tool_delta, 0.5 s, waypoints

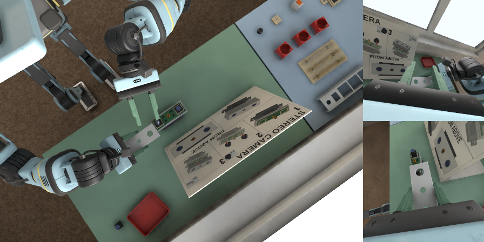R -139 864 -7, 54 76 37, 57 0 -82, 48. L -93 703 58, 23 40 -89, -93 -19 -33, 40. Base. Camera 992, 0 100 7, 100 0 0

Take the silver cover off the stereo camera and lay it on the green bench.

R423507526500500500490 L371475523527470500500 B500500500
